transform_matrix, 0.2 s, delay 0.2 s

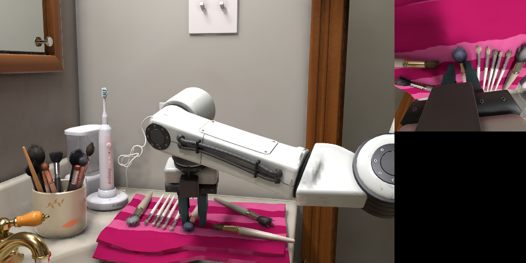R 675 360 24, 24 -19 -95, 62 78 0, 24. Camera -27 770 322, 85 -50 -15, -51 -86 0
matrix: -0.748 0.620 0.237 0.675 0.591 0.785 -0.186 0.360 -0.301 0.001 -0.954 0.024; gripper: 0.024

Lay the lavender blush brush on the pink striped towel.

matrix: -0.748 0.620 0.237 0.675 0.591 0.785 -0.185 0.361 -0.301 0.002 -0.954 0.031
